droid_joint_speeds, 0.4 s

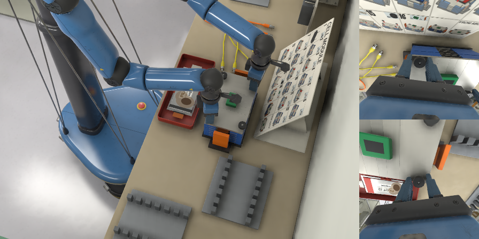R joints -5 13 92 0 -105 166, 511 -174 122, 0 0 -100, 33 -94 0, 37. L joints -21 45 40 0 -84 -166, 634 6 121, 0 0 -100, -12 -99 0, 37. Torso joints 802. Base. Camera 704 -1035 1677, -16 46 -87, 95 31 -2

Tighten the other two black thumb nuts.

[0.00, 0.00, 0.00, 0.00, 0.00, 0.01, 0.61, 0.00, 0.01, -0.02, 0.00, 0.01, 0.00, 0.61, 0.000, 0.000, 0.000, 0.000]
